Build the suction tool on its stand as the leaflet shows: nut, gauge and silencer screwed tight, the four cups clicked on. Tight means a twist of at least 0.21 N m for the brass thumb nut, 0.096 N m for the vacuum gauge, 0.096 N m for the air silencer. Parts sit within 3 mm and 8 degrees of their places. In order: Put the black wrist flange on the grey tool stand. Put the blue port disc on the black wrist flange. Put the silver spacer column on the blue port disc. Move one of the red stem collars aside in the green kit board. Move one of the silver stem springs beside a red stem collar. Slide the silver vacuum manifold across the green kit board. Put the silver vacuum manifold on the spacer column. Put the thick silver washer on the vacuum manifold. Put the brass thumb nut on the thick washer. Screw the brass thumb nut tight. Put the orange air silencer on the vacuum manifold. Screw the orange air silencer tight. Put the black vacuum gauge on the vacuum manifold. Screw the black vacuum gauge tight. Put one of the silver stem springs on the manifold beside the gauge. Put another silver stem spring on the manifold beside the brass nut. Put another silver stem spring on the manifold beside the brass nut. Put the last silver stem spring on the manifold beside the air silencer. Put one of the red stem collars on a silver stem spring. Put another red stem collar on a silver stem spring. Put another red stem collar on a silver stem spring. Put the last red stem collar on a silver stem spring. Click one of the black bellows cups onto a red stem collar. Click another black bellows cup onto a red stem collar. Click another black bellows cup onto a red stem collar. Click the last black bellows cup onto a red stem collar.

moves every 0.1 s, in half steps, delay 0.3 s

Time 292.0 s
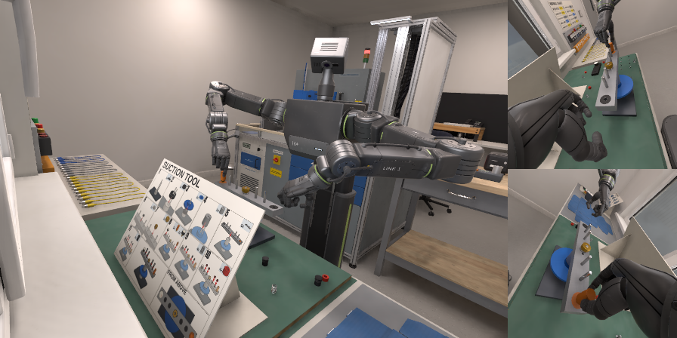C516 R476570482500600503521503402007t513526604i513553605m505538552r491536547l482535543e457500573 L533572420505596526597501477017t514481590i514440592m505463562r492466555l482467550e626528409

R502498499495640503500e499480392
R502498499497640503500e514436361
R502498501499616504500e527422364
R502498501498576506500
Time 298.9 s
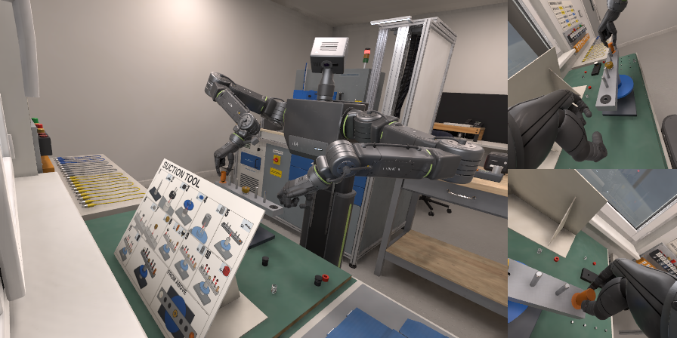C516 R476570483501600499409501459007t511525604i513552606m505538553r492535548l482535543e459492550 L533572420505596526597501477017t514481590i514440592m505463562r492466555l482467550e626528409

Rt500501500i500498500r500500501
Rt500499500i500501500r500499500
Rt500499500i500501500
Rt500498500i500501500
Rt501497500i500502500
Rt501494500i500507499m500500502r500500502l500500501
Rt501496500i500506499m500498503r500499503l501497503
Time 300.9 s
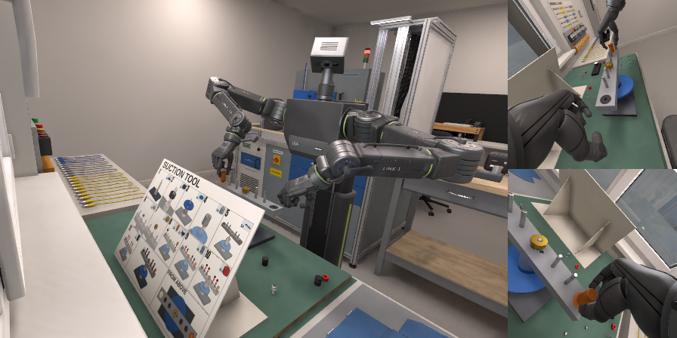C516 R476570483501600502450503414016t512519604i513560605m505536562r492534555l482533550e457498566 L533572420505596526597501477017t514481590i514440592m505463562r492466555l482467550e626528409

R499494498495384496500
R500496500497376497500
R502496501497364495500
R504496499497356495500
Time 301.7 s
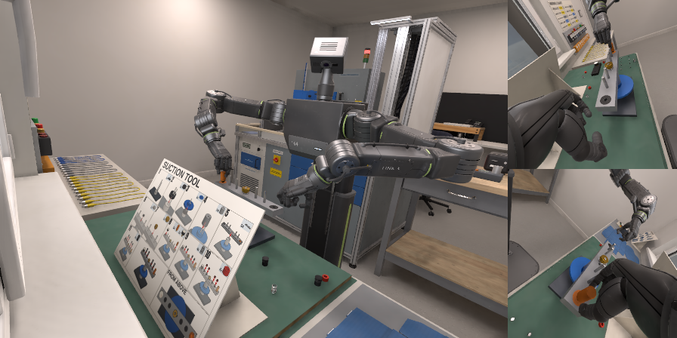C516 R475570483498600502579502439016t512519604i513559605m505536562r492534555l482533550e455511567 L532572420505596526597501477017t514481590i514440592m505463562r492466555l482467550e626528409

hold
hold
hold
hold
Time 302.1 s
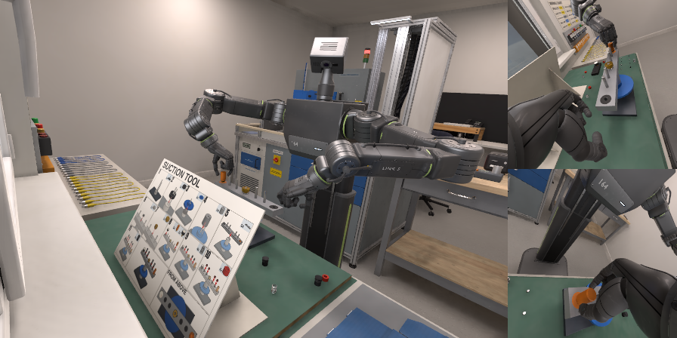C516 R476570482500600500600500508016t512519604i513559605m505536562r492534555l482533550e456508549 L533572420505596526597501477017t514481590i514440592m505463562r492466555l482467550e626528409

hold
hold
Rt500504500i500497500e502494494
R502500501t500505500i500496500
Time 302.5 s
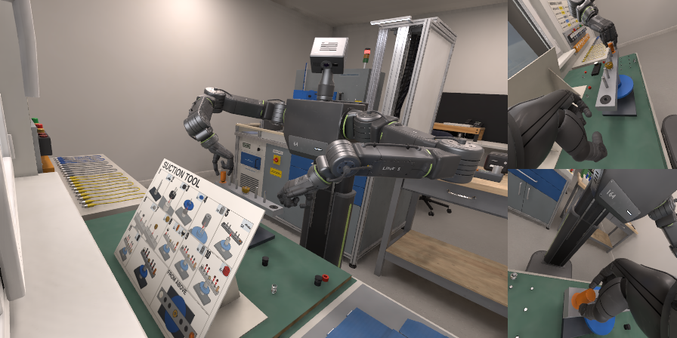C516 R476570482500600500599500516016t512519604i513559605m505536562r492534555l482533550e456508547 L533572420505596526597501477017t514481590i514440592m505463562r492466555l482467550e626528409

Ri500496500e503490488
Rt500504500i500496500
Rt500504500i500496500
Rt500499500i500496500
Rt500502499i500498499
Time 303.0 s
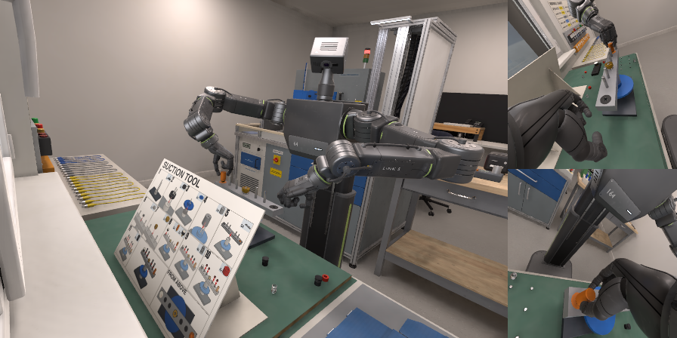C516 R477570482500600501599500515011t512523604i513557605m505536562r492534555l482533550e456507547 L533572420505596526597501477017t514481590i514440592m505463562r492466555l482467550e626528409

Rt501507498i501494498m500500499r500500499l501500499
Rt501513497i502491497m500500497r500500497l501500498
Rt501513496i502490497
Rt501512497m500500497l501500498
Ri501489497m500500497r500500498l500500498
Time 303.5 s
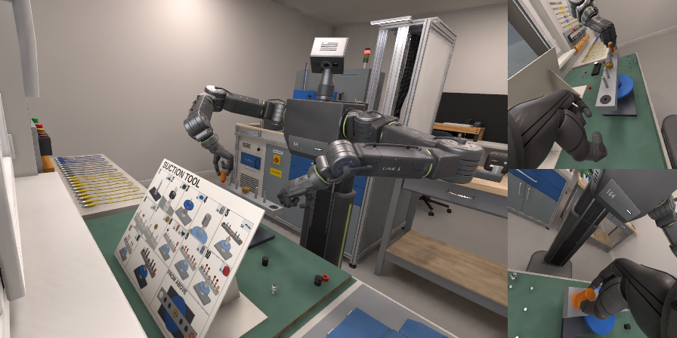C516 R477570482500600501599500516009t513524604i513554605m506536562r492534555l482533550e457506546 L533572420505596526597501477017t514481590i514440592m505463562r492466555l482467550e626528409

R501498502500512500500r500500498
R501498504500554500500m500500497r500500498l500500498e495494542 L501498502
R499498504499598502500
R499500504499628502500i502490497m500500497r500500498l500501498
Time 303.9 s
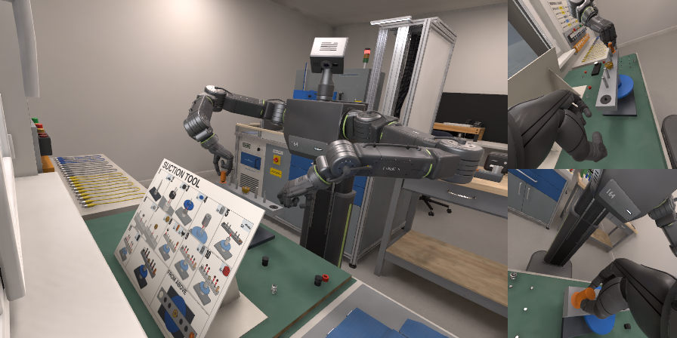C516 R477570482500600501599500515007t513526604i513553605m506536558r492534552l482533547e457506546 L533572420505596526597501477017t514481590i514440592m505463562r492466555l482467550e626528409

R499500504498640499500
R499500504498644499500
R501500502498642499500m500501499r500501499l500501498e511472582
R501498502496630499500
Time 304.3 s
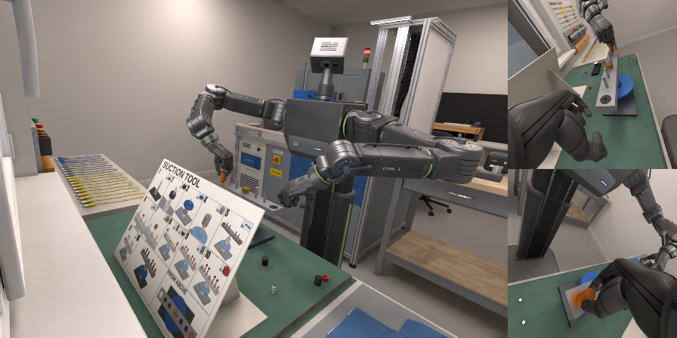C516 R476570482498600502593502464006t512526604i513553605m506536554r492533550l482534545e456504556 L533572420505596526597501477017t514481590i514440592m505463562r492466555l482467550e626528410

R503498503496616499500e514458531
R503498503496606499500e510474515
R506500502497604497500t503510497r500501499
R504500501498608499500
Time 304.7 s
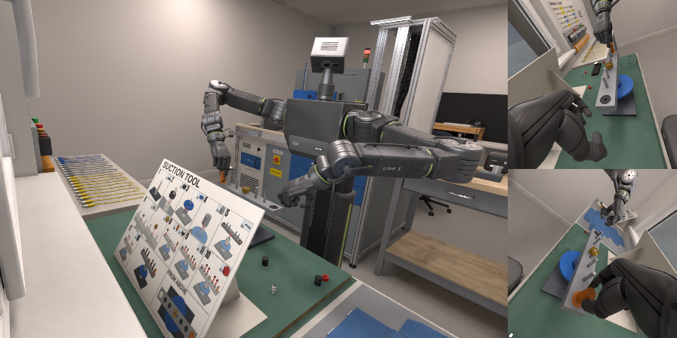C516 R476570482499600502541503409006t512527604i514553605m506537553r492534548l482535543e457500570 L533572420505596526597501477017t514481590i514440592m505463562r492466555l482467550e626528409

R502498501498618501500
R500498500497630503500e489512433
R500498500497640503500e495496397
R501498498497644503500e513458363
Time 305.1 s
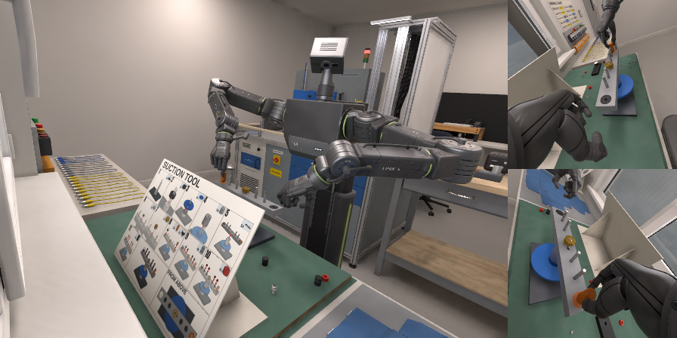C516 R476570483501600502483503401006t511527604i514554605m506537553r492535547l482535543e458497572 L532572420505596526597501477017t514481590i514440592m505463562r492466555l482467550e626528409

R500498500499614504500e522448375
R500498500499570504500t505511497r499501499
hold
hold
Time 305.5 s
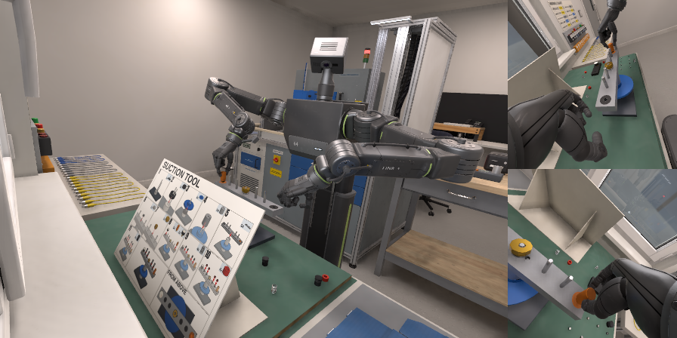C516 R476570483503600500425502434006t511526604i514553605m506537553r492535547l482535543e457497559 L533572420505596526597501477017t514481590i514440592m505463562r492466555l482467550e626528409

hold
hold
Rt503508498i500494498
Rt501502500i500499500
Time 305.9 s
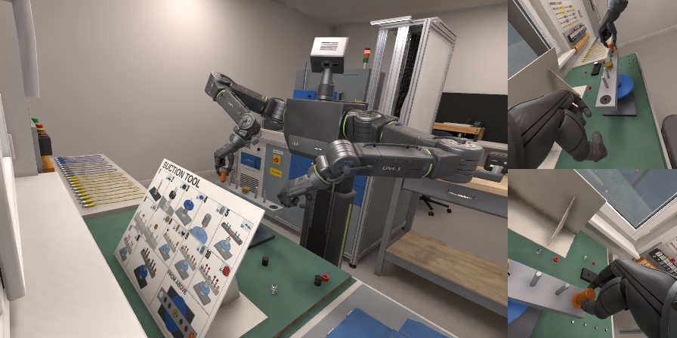C516 R476570483501600499409500459007t512526604i514553605m506537553r491536547l482535543e460492549 L533572420505596526597501477017t514481590i514440592m505463562r492466555l482467550e626528409

Rt500499500i500501500
Rt500499500i500501500
Rt500498500i500502500
R501498502t500498500i500503500
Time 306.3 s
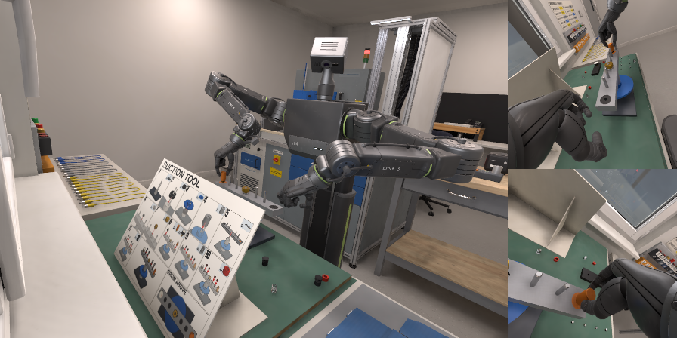C516 R476570483501600499409500459008t512525605i513553605m506537553r491536547l482535543e460492549 L533572420505596526597501477017t514481590i514440592m505463562r492466555l482467550e626528409

Rt501496500i501504500
Ri500503500m500500501r500500501l500500501
Rm500499505r500499503l500499503
Ri499501500m500500505
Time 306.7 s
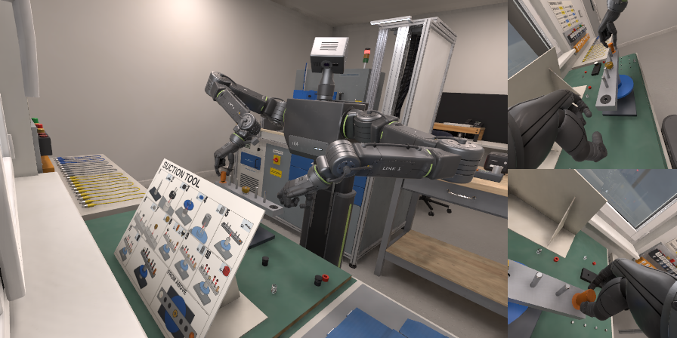C516 R476570483501600499409500459011t511523605i513555605m506537553r491536547l482535543e460492549 L533572420505596526597501477017t514481590i514440592m505463562r492466555l482467550e626528409

Ri499501500m500500505r500498505l501498504
Rm500500505r500500503l500500503
R499500502500486500500r500500503e505490505
R499500502500446500500r500500503l500500501
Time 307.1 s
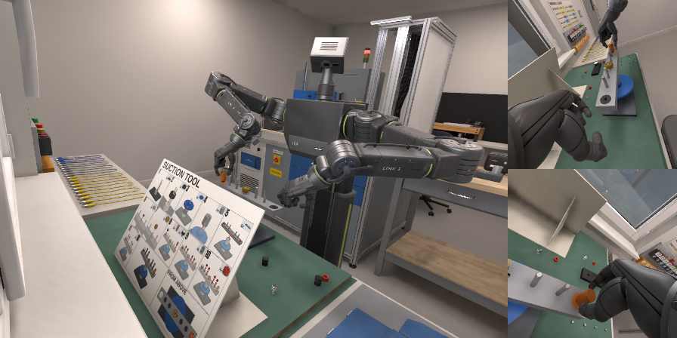C516 R476570483501600499409500459016t512519605i513558605m506537558r491535550l481534545e460492549 L533572420505596526597501477017t514481590i514440592m505463562r492466555l482467550e626528409

R501500502500402500500r500500502l500500501e483528599
R501498504500372500500e478558631
R500498506500360500500r500500501l501500501e483568630
R498498506498364499500
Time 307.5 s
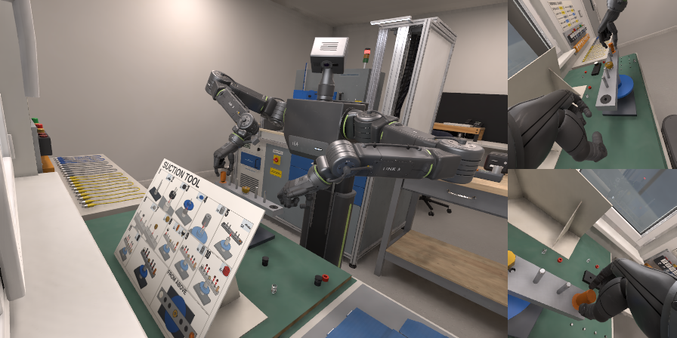C516 R476570482501600500416501446016t512519605i513559605m506537562r491534554l481534548e460491550 L533572420505596526597501477017t514481590i514440592m505463562r492466555l482467550e626528409

R499498504496370499500
R498496499494378498500l500499501e503512528
R497496497494384498500e494540513
R497496497494384498500
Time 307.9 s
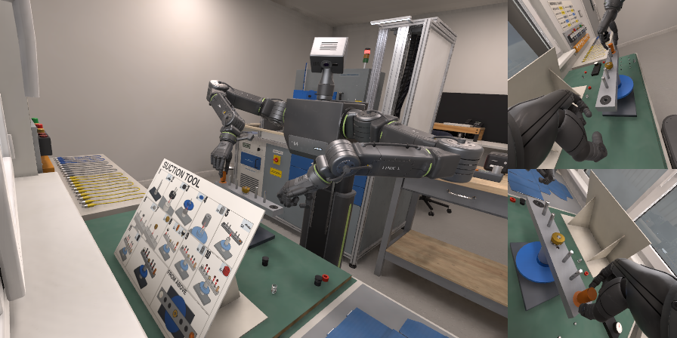C516 R476570483501600503476503403016t512519605i513559605m506537562r491534555l482534549e457499569 L532572420505596526597501477017t514481590i514440592m505463562r492466555l482467550e626528409

R500496500497376497500
R502496501497364495500
R504496499497358495500
R506496500497354495500e493528396
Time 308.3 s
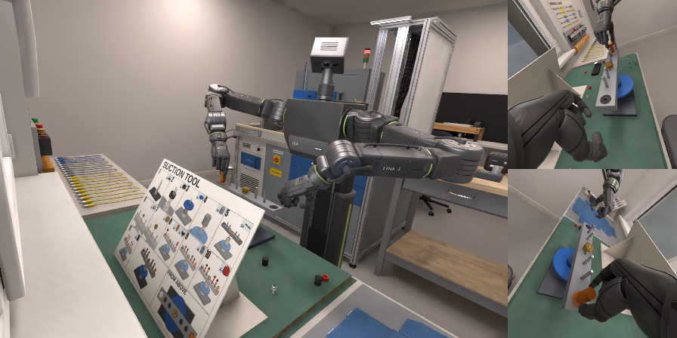C516 R476570482499600503534503406016t512519605i513559605m506537562r491534555l482533550e457503573 L533572420505596526597501477017t514481590i514440592m505463562r492466555l482467550e626528409

R506498500499354496500e503496376
R506498502501366498500e513466379
R504498501501408498500
hold
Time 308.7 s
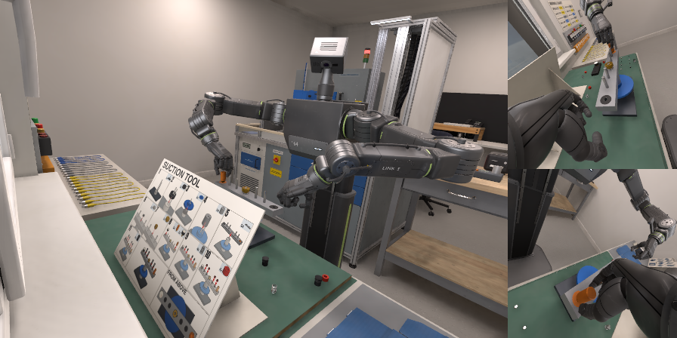C516 R476570482499600501594501466016t512519605i513559605m506537562r491534555l482533550e455512563 L532572420505596526597501477017t514481590i514440592m505463562r492466555l482467550e626528409

hold
hold
R499498504
Rt500502500i500499500
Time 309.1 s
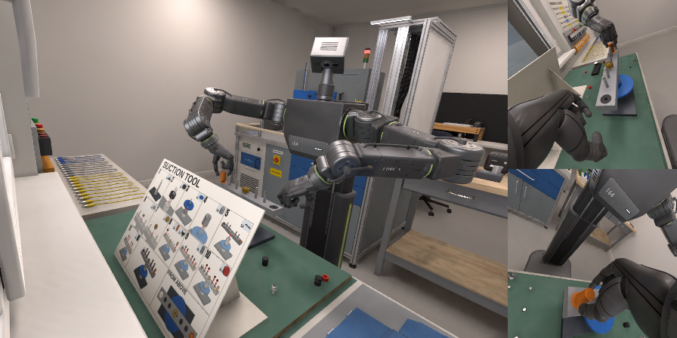C516 R477570482500600500599500514016t512519605i513559605m506537562r491534555l482533550e456508548 L533572420505596526597501477017t514481590i514440592m505463562r492466555l482467550e626528409

Rt500506500i500495500e502492492
R499500502
Rt500505500i500495500
Rt500504500i500495500
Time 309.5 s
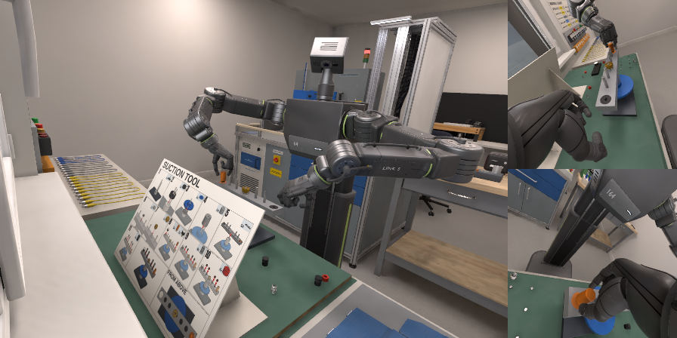C516 R476570482500600501599500515015t512520605i513559605m506537562r491534555l482533550e456508547 L533572420505596526597501477017t514481590i514440592m505463562r492466555l482467550e626528410

R501500504499532502500t500503499i500497499e498490522
R501500504499576502500t501507498i501493498m500500499r500500499l501500499
R501500504499616502500t501511497i502490497m500500497r500500497l501500498e494482590
R499498504500636500500t502511497i502489497
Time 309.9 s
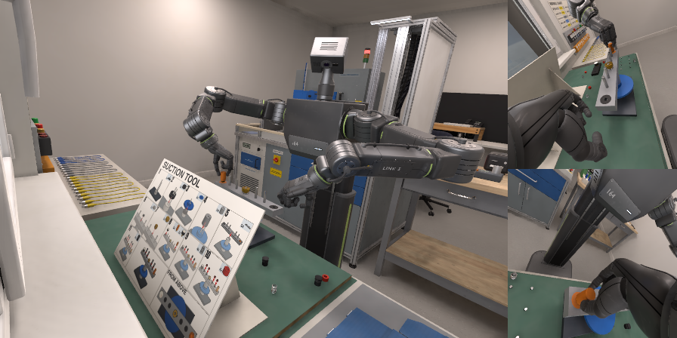C516 R476570482500600501599500515008t512525605i512555606m506537562r491534555l482533550e456506547 L533572420505596526597501477017t514481590i514440592m505463562r492466555l482467550e626528410

R499498504499642498500m500500497l501500498
R499498504499642498500t503510497m500500497r500500498l501500498e508484591
R499498502496634499500r500500498e512476570
R501498502496620499500t503509497m500500497r500500498l500500498
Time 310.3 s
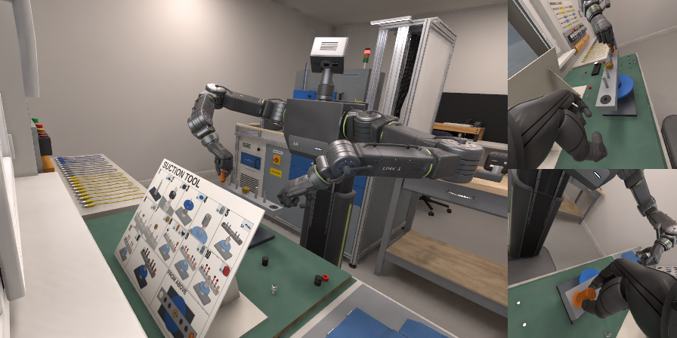C516 R476570482498600502589502455006t511527604i513554605m506537559r491534553l482533548e456504558 L533572420505596526597501477017t514481590i514440592m505463562r492466555l482467550e626528410

R503498503496608499500e512466524
R503498503496604499500m500500498r500500498l500500498
R504498501498606499500i501488496m500500498r500501498l500501498
R502498501498612501500
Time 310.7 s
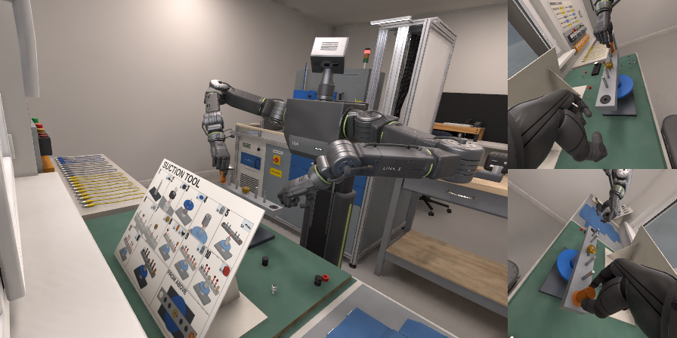C516 R475570482499600502536502407006t513527604i513554605m506537556r492534551l483533546e457499571 L533572420505596526597501477017t514481590i514440592m505463562r492466555l482467550e626528409

R502498501496624501500
R502496501495636503500i502489497m500501499r500501498l500501499e491512421
R502496501497642503500e501484382
R502496501497634503500e522448359
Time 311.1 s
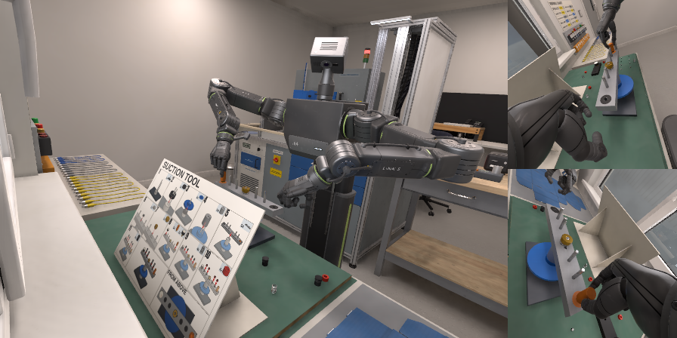C516 R476570483501600503477503403006t512527604i513554605m506537554r492535549l482534544e458497572 L533572420505596526597501477017t514481590i514440592m505463562r492466555l482467550e626528409

R502496501499596504500
hold
hold
hold
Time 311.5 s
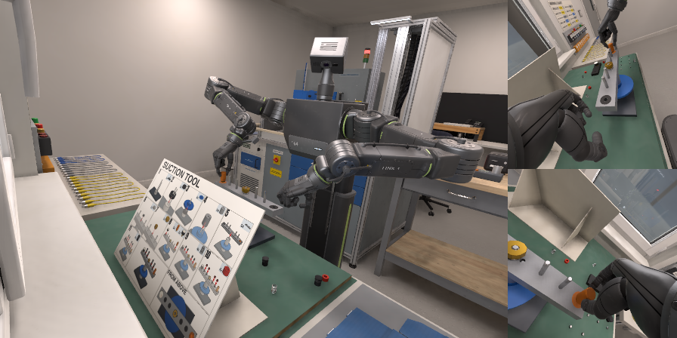C516 R476570483502600500416502446007t512526604i513553605m506538553r492535547l482534543e458496557 L532572420505596526597501477017t514481590i514440592m505463562r492466555l482467550e626528409

hold
Rt503507498i500494498r500501500l500501500
Rt501503499i500497499
Rt499500500i501500500r500499500l500499500
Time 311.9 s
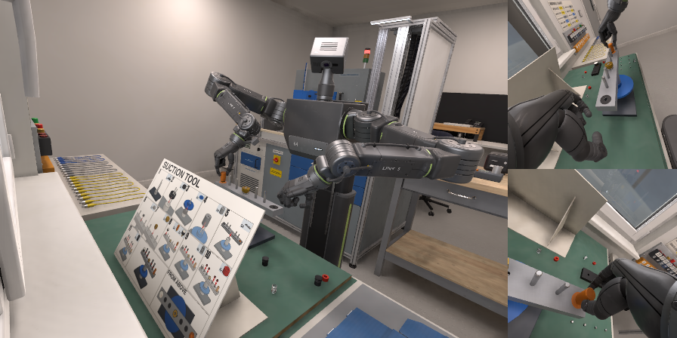C516 R476570483501600499409500459007t512526604i513553605m506538553r492535547l482534543e460492549 L533572420505596526597501477017t514481590i514440592m505463562r492466555l482467550e626528409

Rt500499500i501501500r500499500l500499500
Rt500499500i500501500
Rt501498500i500502500
Rt501497500i500503500
Rt500496500i500503500
Rt500497500m500499504r500498502l501499503
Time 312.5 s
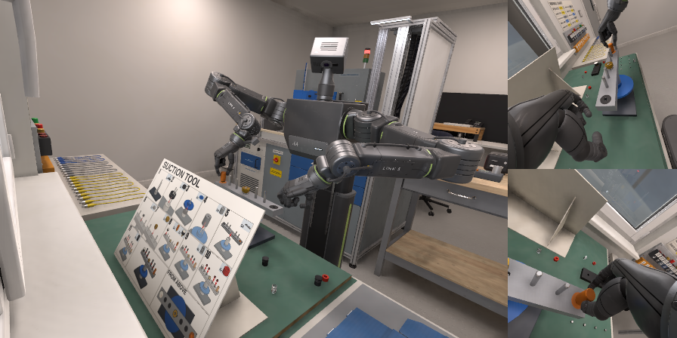C516 R476570483501600500409500458010t511524604i513555605m506538553r492535547l481534543e460492549 L533572420505596526597501477017t514481590i514440592m505463562r492466555l482467550e626528409

Ri499502500m500498506r500499505
Rm499499507l501499505
Rt501499500m499500505r500500503
Rm500501504r500500502
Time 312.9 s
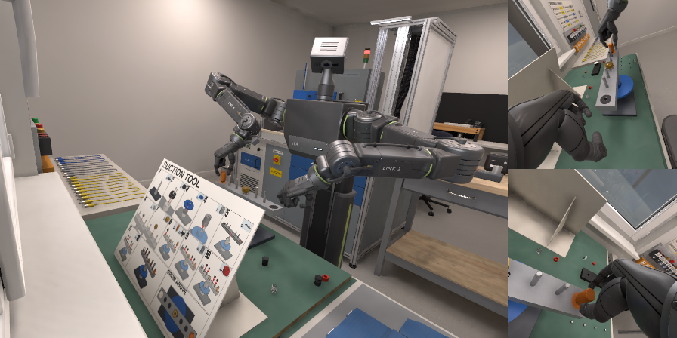C516 R476570483501600500409500458015t512520604i513558605m506537554r492535548l482534543e460492549 L533572420505596526597501477017t514481590i514440592m505463562r492466555l482467550e626528409

R499500502500472500500m500500502r500500502l500500501e503486519
R499500502500428500500l500500502e492502568
R501500502500388500500m500500501r500500502e481540615
R501498504500366500500e480564633
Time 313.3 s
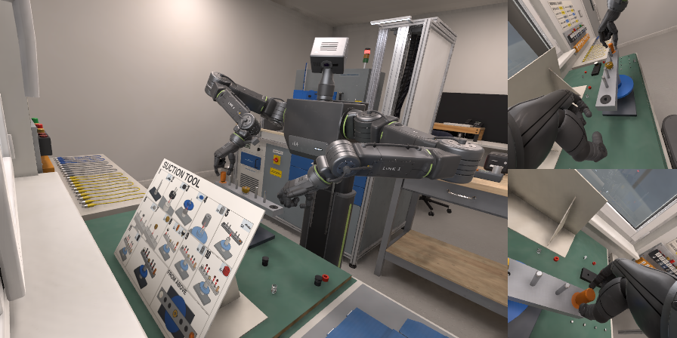C516 R476570483501600500409500459016t512519604i513559605m505536561r492534552l482533548e460492549 L533572420505596526597501477017t514481590i514440592m505463562r492466555l482467550e626528409

R499498504498362499500e488562619
R497498503498366499500
R499498502496372499500
R499496498494380498500e500518523
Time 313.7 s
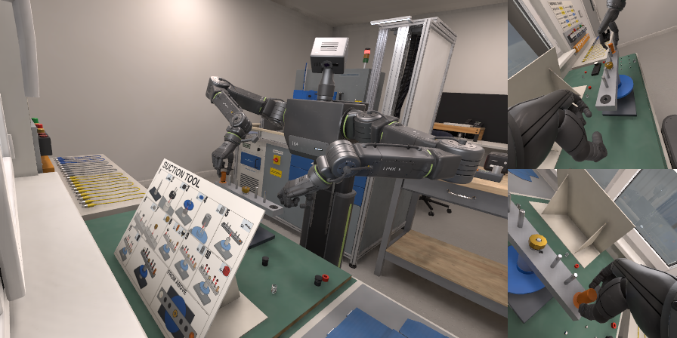C516 R476570483501600502448502415016t513519604i513559605m505536562r492534555l482533550e458496563 L533572420505596526597501477017t514481590i514440592m505463562r492466555l482467550e626528409

R497494495494386498500e491550510
R497496497495382496500
R500496500497370497500
R501496502497360495500
